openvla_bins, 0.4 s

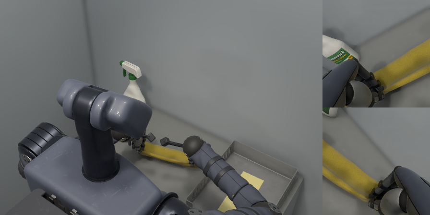R 115 197 1469, -1 73 68, 27 -65 71, 0, tips 15 37 125, 21 50 126, 4 48 126, -12 47 121, -28 50 109. L -79 156 1520, 5 75 66, -31 64 -70, 0, tips 15 -37 125, 21 -50 126, 4 -49 126, -13 -47 121, -28 -49 110. Camera 1943, -1 -77 -64

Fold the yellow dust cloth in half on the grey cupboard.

129 124 127 126 127 130 0 128 128 128 128 128 128 128 128 128 128 128 128 128 128 128 128 124 127 124 128 128 0 128 128 128 128 128 128 128 128 128 128 128 128 128 128 128
